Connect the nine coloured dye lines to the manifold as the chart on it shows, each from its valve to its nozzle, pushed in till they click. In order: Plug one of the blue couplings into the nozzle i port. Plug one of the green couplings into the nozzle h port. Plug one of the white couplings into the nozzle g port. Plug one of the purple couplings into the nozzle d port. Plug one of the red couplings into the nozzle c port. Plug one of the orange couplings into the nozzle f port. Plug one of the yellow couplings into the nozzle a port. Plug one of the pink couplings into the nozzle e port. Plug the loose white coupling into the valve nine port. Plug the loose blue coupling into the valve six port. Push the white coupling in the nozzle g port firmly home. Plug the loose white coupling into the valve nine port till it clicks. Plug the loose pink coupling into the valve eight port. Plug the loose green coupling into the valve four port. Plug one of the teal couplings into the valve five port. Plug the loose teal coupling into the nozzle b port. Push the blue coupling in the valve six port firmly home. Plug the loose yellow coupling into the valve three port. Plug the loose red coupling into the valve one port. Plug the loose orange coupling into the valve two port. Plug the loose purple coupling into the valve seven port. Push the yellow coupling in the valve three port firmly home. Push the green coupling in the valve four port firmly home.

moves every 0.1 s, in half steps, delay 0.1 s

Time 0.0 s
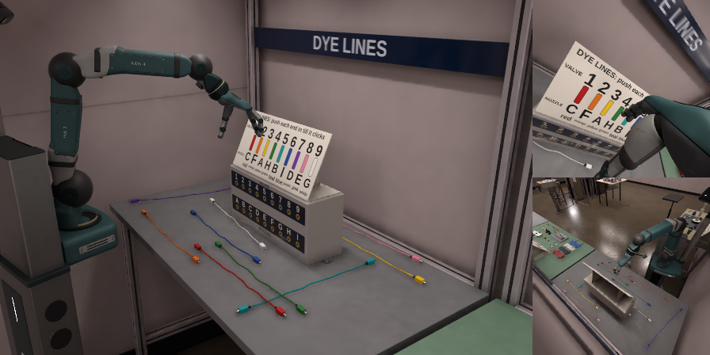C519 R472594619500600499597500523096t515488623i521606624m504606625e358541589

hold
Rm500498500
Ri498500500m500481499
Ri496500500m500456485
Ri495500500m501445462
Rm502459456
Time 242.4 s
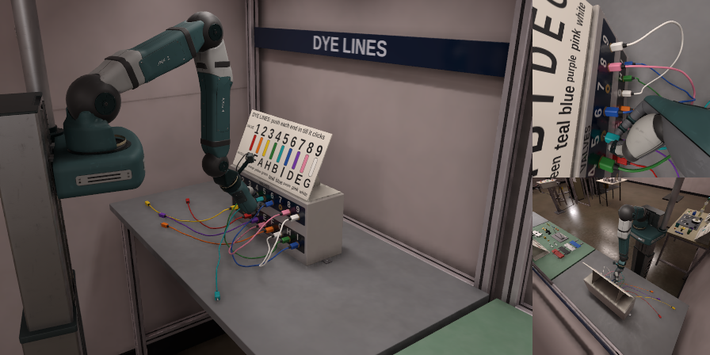C519 R485646610531537588530584454003t515532624i516557626m506543574e454516575

Rt504536483i507464479m500500497
Rm500500497
Rm500500497
Rm500500497
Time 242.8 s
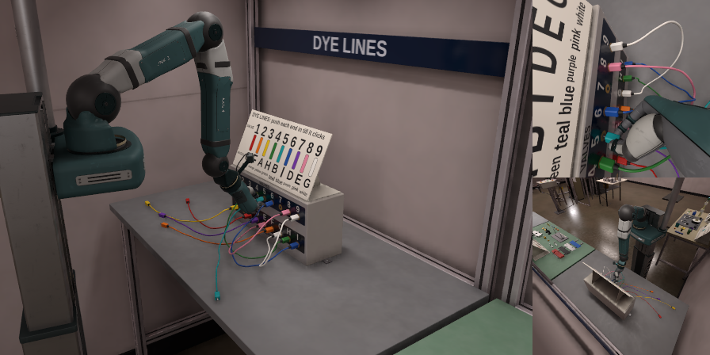C519 R485646610531537588530584454001t515534624i516556626m506544570e454516575

Ri507463479m500500497
hold
Rm500500497
hold
Rt504535483m500500497
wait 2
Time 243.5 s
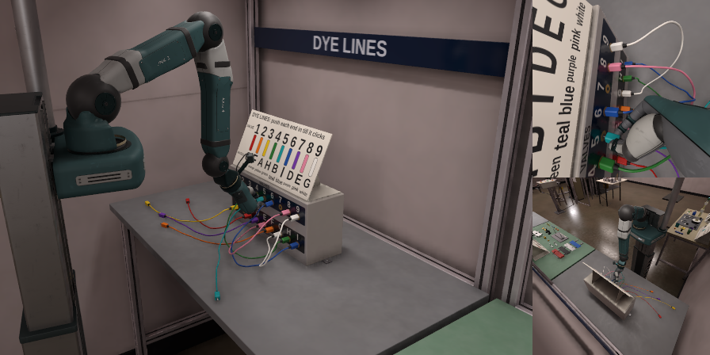C519 R485646610531537588530584454001t515534624i516556626m506544564e454516575

R503498503m500501499
R505496504
R506496508
R509496511
hold
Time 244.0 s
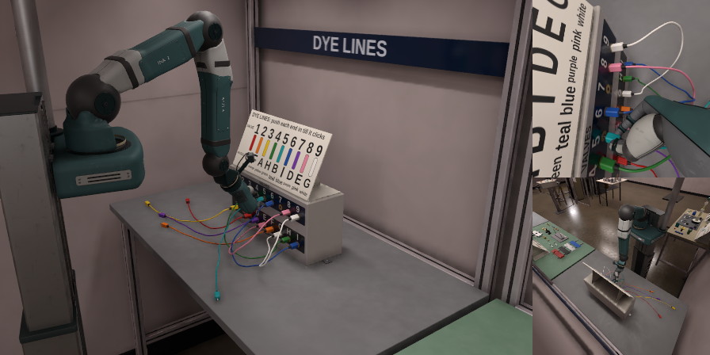C519 R485646610531537588530584454001t514535624i516557626m506545563e454516575

hold
hold
R508496506
R508496506501500498500
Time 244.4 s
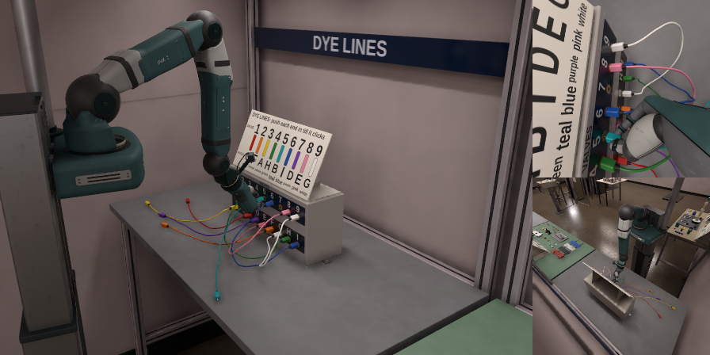C519 R485646610531537587530584454001t514535624i516557626m506545563e454516575

R509496511
R514496514
R516494516
R519494518
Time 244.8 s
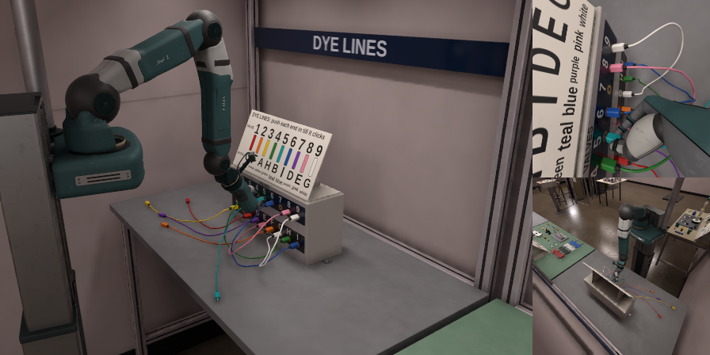C519 R486646610531538587529584453001t514535624i516557626m506545563e454515575

R519496521
R519496521
R514496517
hold
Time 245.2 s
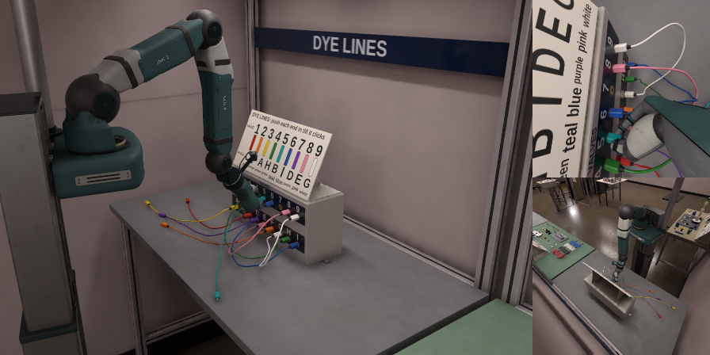C519 R487645611531538587529584453000t513536623i516558627m506545563e454515575

hold
R510498513t506530486i507464481m500500501
R504498508t504517494i504480491m500498503
R502500504t503500500i501499498m500500506
R500500503t502494501i499506499m500499506
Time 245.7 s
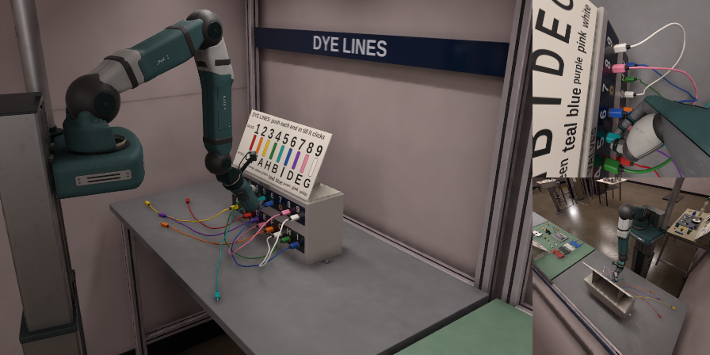C519 R487646611531538587529584454000t514536624i517558627m506544565e454515575

R502500501t501493501i497506499m500500506
R497500497t501493501i498506499m500501504
R485498487500500500500t500497500m500500502
R474496472m500500502
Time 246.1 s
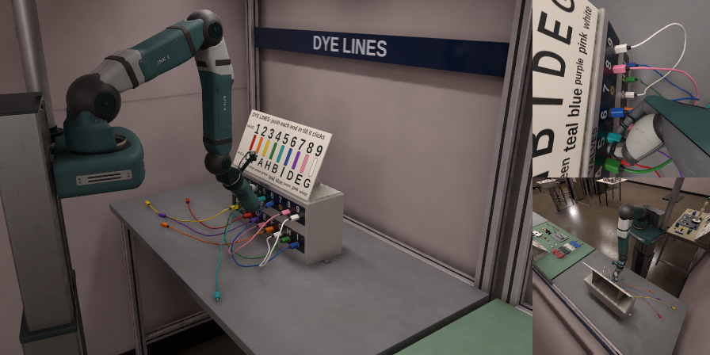C519 R487645610532537588530584454010t515529625i515563625m506544572e454515575

R469484456500502500500t500501500i499504500
R472470450500504500500t500497500i499507500m500500502
R475462461i500503500
R482460477
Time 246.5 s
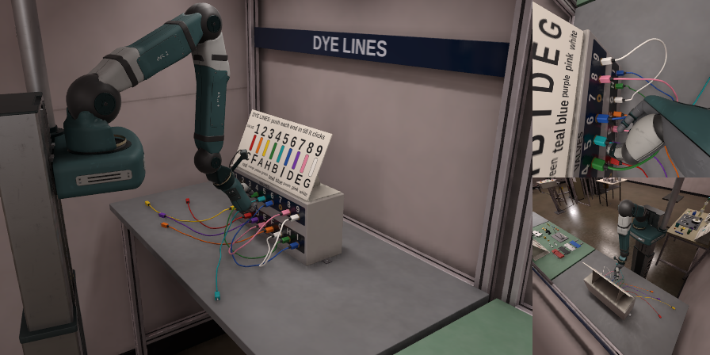C519 R481640601533537587529584453014t515527624i514569625m506544574e454511572

R489474491i500498500
hold
hold
R502500501
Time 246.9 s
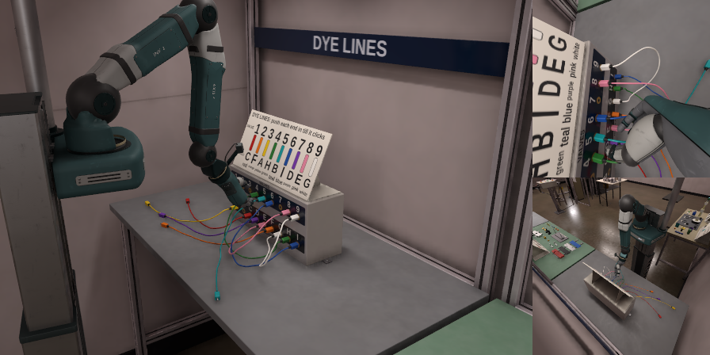C519 R479636599533537587529583453016t515526624i515569625m506544574e452505570

hold
hold
hold
B495500500
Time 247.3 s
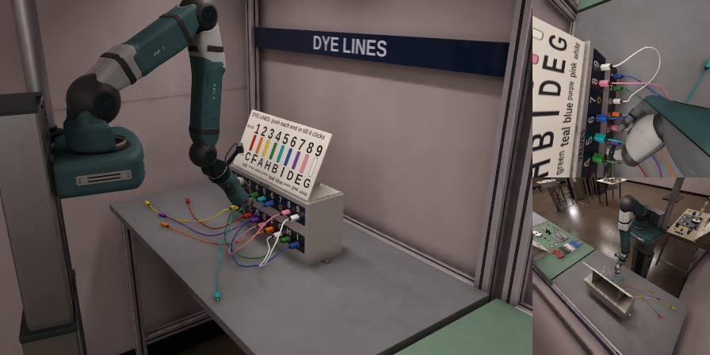C519 R479636599533537587529583453016t515526624i515568625m506544574e452505570

B484500500
B470500502
B464500504
B469500505
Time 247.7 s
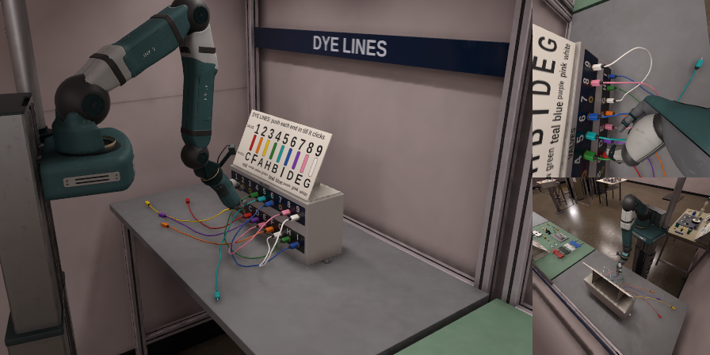C519 R471636596534537586528584453016t515526624i515568625m506544574e446505567

B482500504
hold
hold
hold
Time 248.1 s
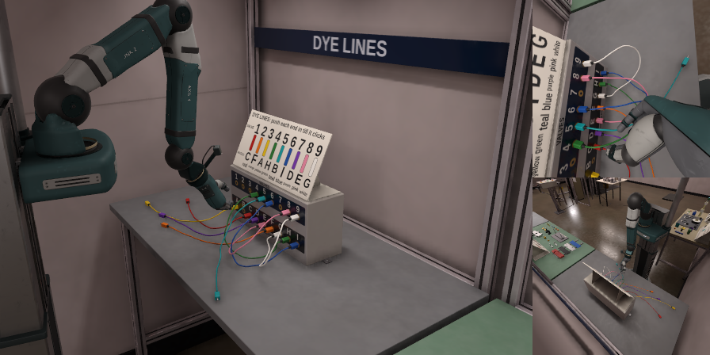C519 R464636594533537587529583453016t515526624i515568625m506544574e437505565

hold
hold
hold
hold
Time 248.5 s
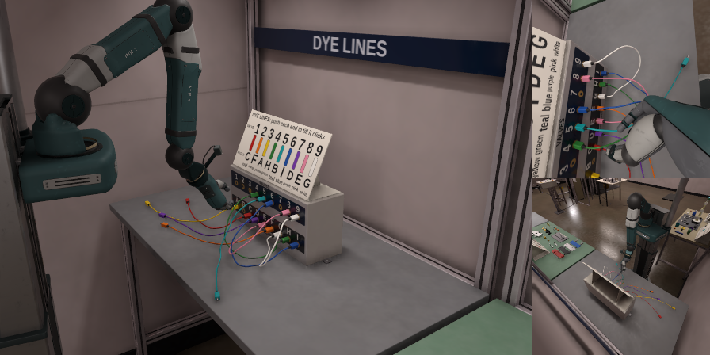C519 R464636594533537587529583453016t515526624i515568625m506544574e437505565

hold
hold
R497506479500504500500t500501500
R492512457498506499500t500508498i501494499m500500499
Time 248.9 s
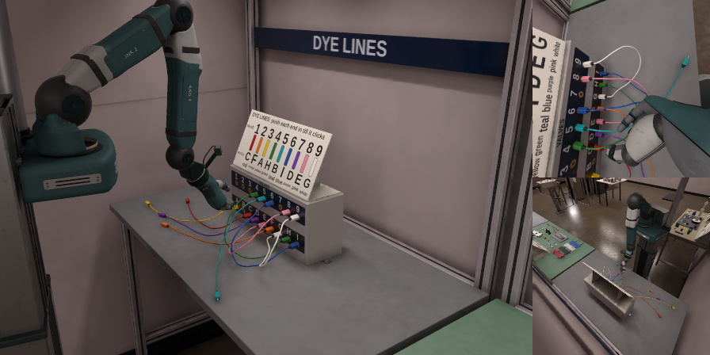C519 R464636593534537587529583453016t515526624i515568625m506544574e437505564

R489518436492498494500t500501500i500498500m500499500
R489524420483488486500t501508498i501493498m500500499
R491524424473474480500t500497501i500502501m500500501
R495520435465464476500i500502501
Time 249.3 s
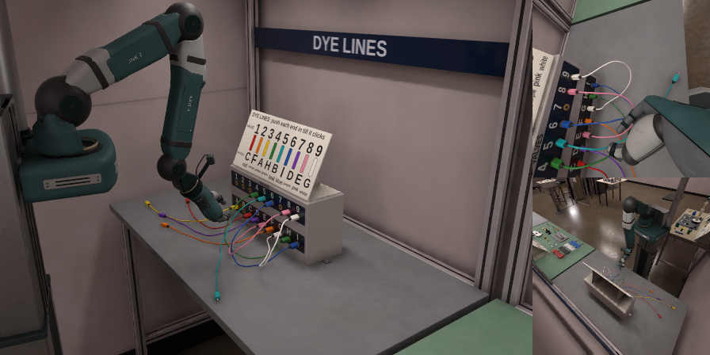C519 R462641578532543585537576447007t515531623i516563624m507543574e444510561

R497516442464458475500
R494514445463458476500
R495514446461458478500
R496516449460456479500
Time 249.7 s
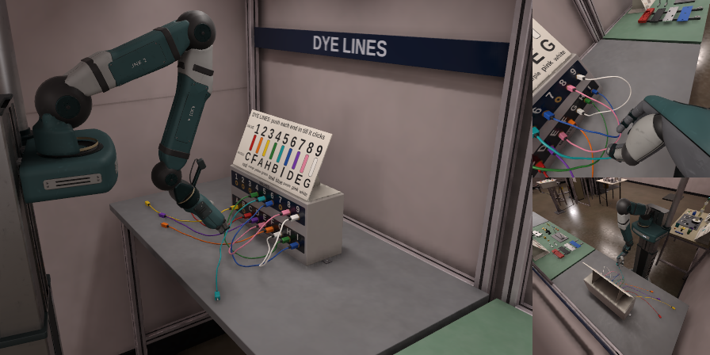C519 R460645566516561577567551446013t515527624i515567625m507544575e452515553

R496516449459456481500
R493514450459456481500
R493514450459456484500
R493516452459456484500
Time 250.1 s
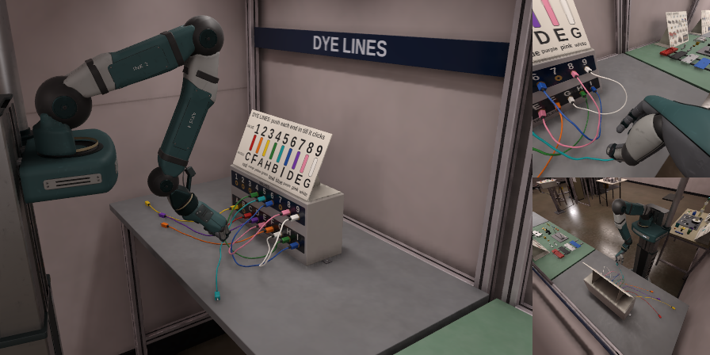C519 R458649554503582558589524461013t515527624i515567625m507544575e457518545

R495516454459456486500
R495516454459456486500
R492516454458454488500
R490520453459456489500
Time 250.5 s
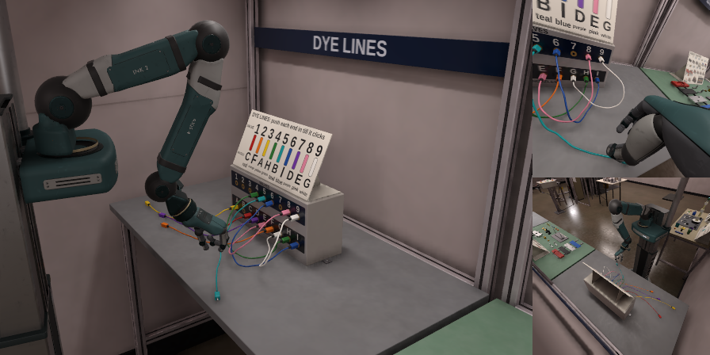C519 R456653543498596530599506488013t515527624i515567625m507544575e461520537

R491532445461462491500
R493546440464470493500
R497554453477484496500
R501554477
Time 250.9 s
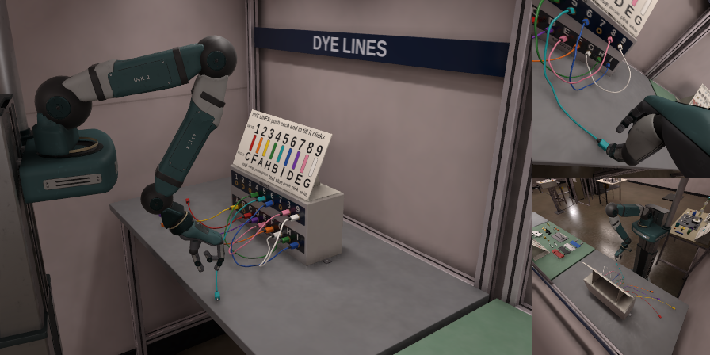C519 R455661530500600502599500514013t515527624i515567625m507544575e465528529

R502534491
hold
hold
hold
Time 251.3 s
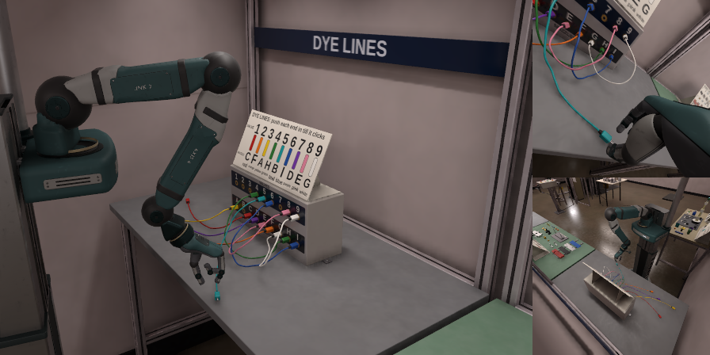C519 R455667528500600500599500514013t515527624i515567625m507544575e467536526

hold
R510520506500498500500
R519540511500496500500
R518544513
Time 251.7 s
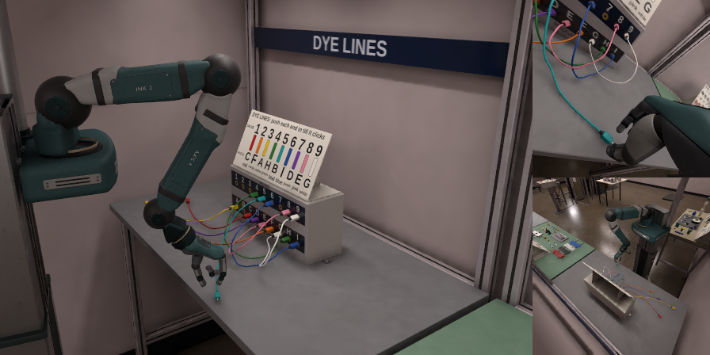C519 R457670529500600500599500515013t515527624i515567625m507544575e467537526

R514538509500498500500t500501500
R506530505t500505499i500496499m500500498
R502520501t500502500i500498500m499500500
R500510500t500503499i500497499m500500499
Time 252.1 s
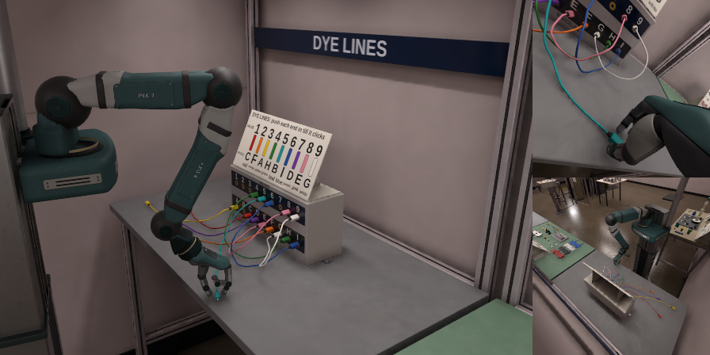C519 R459678531500600500599500516010t515530624i515565625m507544574e468545528

Rt500502500i500498500m500500498
Rt500501500i500499500m500500501
Rt500502500i500498500m500500499
Rt500503501i500497501m500500502
Rm500500501
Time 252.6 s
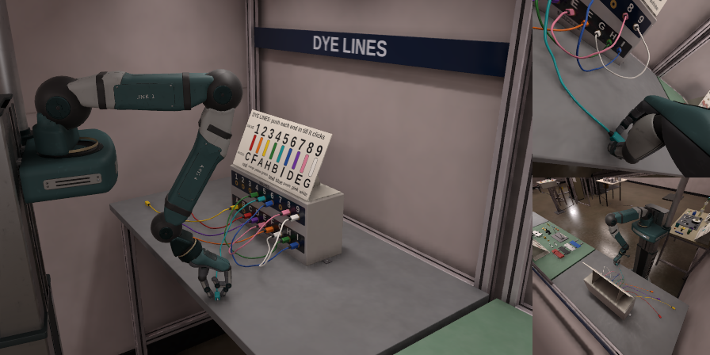C519 R459679531500600500599500516006t515532624i516563625m506543573e468546528

Rt500504500i500496500
Rt500506500i501493500
Rt500502499i500497499
Rt500505498i501495498m500500498
